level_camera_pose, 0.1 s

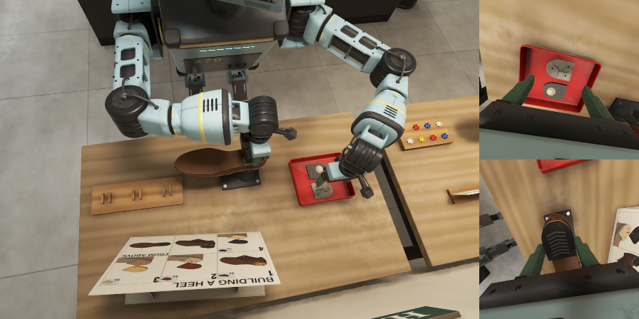R 91 763 339, 1 100 0, 18 0 -98, 55. L 358 841 281, 0 100 0, -98 0 -18, 90. Base. Camera 1751, 6 92 38, 100 -6 0
R523691335501600500518500402055 L590710320500600500402500482090 B500500500

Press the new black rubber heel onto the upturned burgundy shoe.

R523690335501600500518500402045
